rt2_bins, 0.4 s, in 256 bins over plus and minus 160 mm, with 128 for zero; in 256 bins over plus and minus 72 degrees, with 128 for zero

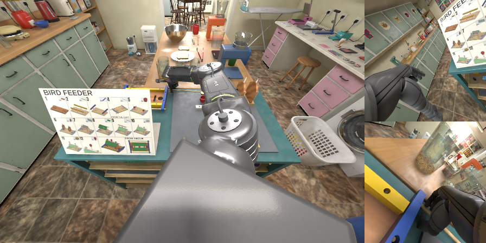R 506 -644 0, -7 3 -100, 45 -89 -6, 7, tips 14 25 90, 15 54 91, 5 36 62, -9 34 55, -18 33 50. L 532 171 186, 25 -7 -97, -93 25 -26, 81, tips 13 10 103, 18 -89 104, 3 -90 105, -11 -90 102, -24 -88 86. Base. Head -60 52. Camera 91 -66 551, 31 -53 -79, -87 -50 0

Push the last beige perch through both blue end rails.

0 128 129 127 127 128 128 233 128 128 128 128 128 128 128 128 128 128 128 128 128 128 128 128 128 128 128 128 128 0 128 128 128 128 128 128 128 128 128 128 128 128 128 128 128 128 128 128 128 128
